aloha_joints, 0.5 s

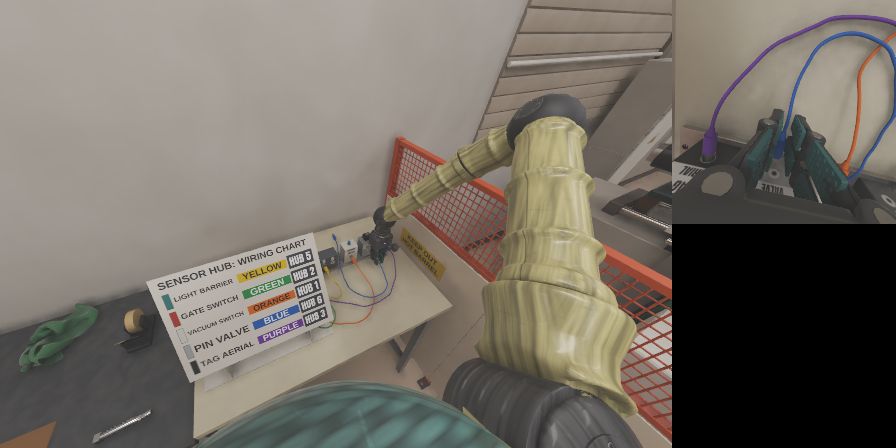R joints 124 49 11 106 -76 -36 36, 643 -474 921, 2 0 -100, 1 100 0, 13. Torso joints 819. Base. Camera 127 -37 1676, 69 -32 -65, -42 -91 0
[2.171, 0.854, 0.194, 1.858, -1.333, -0.626, 0.623, 0.12, 0.819, 0.000, 0.000, 0.000]

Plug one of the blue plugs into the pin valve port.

[2.158, 0.843, 0.209, 1.842, -1.316, -0.630, 0.615, 0.06, 0.819, 0.000, 0.000, 0.000]
